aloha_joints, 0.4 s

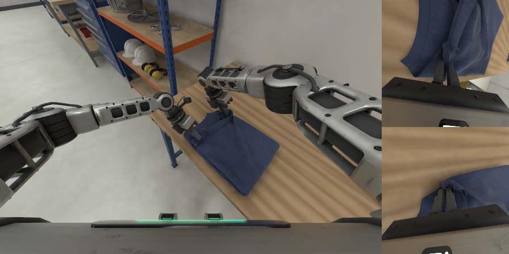R joints 78 0 -117 37 85 -88 -94, 543 -169 837, -9 -50 -86, -68 -60 42, 6. L joints 59 25 -85 84 96 -56 5, 405 -26 836, -19 -58 -79, -62 -56 55, 9. Torso joints 451. Base. Head 0 54. Camera 113 0 1314, 58 0 -81, 0 -100 0
[1.033, 0.440, -1.480, 1.471, 1.668, -0.984, 0.088, 0.08, 1.366, 0.002, -2.041, 0.648, 1.475, -1.537, -1.645, 0.06, 0.451, 0.000, 0.000, 0.000, 0.000, 0.949]

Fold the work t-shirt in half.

[1.038, 0.444, -1.476, 1.476, 1.671, -0.991, 0.091, 0.38, 1.374, 0.004, -2.037, 0.654, 1.475, -1.544, -1.646, 0.16, 0.451, 0.000, 0.000, 0.000, 0.001, 0.949]
